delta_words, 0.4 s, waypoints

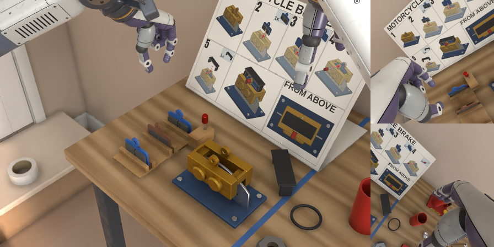R 177 325 503, 0 100 0, 68 0 74, 96, tips 15 -12 123, 21 106 124, 4 106 125, -13 107 122, -28 104 102. L -64 472 741, 0 100 0, -69 0 -72, 17, tips 15 -24 124, 16 -70 125, 6 -43 74, -10 -40 66, -22 -39 60. Camera 1554, -1 65 76, 100 2 0

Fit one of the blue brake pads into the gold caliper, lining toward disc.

R right 0 L right 27 down 58 away 26 ccw 1 open 3t500502500i500498500m500500500r500500500l500500500
